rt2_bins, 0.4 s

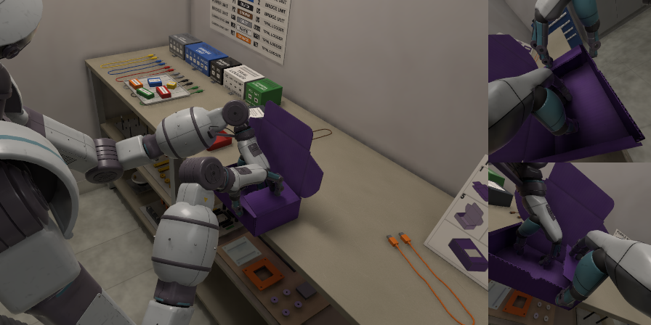R 666 -68 937, 35 -3 -94, 93 -8 35, 100, tips 22 -2 153, 30 118 154, 6 118 154. L 730 32 873, 1 0 -100, -10 100 0, 51, tips 21 -22 153, 30 -93 154, 6 -92 154. Base. Camera 68 -759 1697, 51 65 -57, 81 -58 6

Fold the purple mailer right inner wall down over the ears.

0 129 129 127 129 133 129 40 128 128 128 128 128 128 128 128 128 128 128 128 128 128 128 178 128 128 128 128 128 128 128 128 128 128 128 128
